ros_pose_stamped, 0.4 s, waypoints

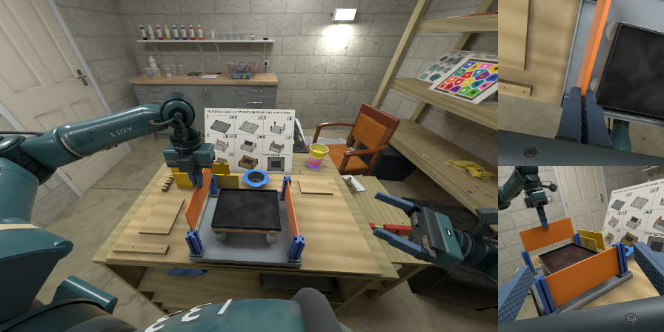R 436 -195 202, 24 97 7, 97 -24 0, 110. L 391 271 201, -1 -1 -100, 26 -97 1, 3. Base. Head 18 38. Camera 111 27 531, 75 25 -62, 31 -95 0
right_pose: {position: {x: 0.4359, y: -0.1949, z: 0.2020}, orientation: {x: -0.536, y: -0.419, z: -0.578, w: 0.450}}
right_gripper: {position: 0.1100}
left_pose: {position: {x: 0.3906, y: 0.2713, z: 0.2007}, orientation: {x: 0.991, y: 0.132, z: -0.004, w: 0.003}}
left_gripper: {position: 0.0030}
base: {forward: 0.0000, left: 0.0000, turn_left: 0.000}
head: {pan: 0.317, tilt: 0.664}

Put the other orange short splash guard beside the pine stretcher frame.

right_pose: {position: {x: 0.4359, y: -0.1951, z: 0.2022}, orientation: {x: -0.536, y: -0.419, z: -0.578, w: 0.450}}
left_pose: {position: {x: 0.3898, y: 0.2721, z: 0.1937}, orientation: {x: 0.991, y: 0.132, z: 0.000, w: 0.003}}
left_gripper: {position: 0.0000}
base: {forward: -0.0001, left: 0.0002, turn_left: 0.000}
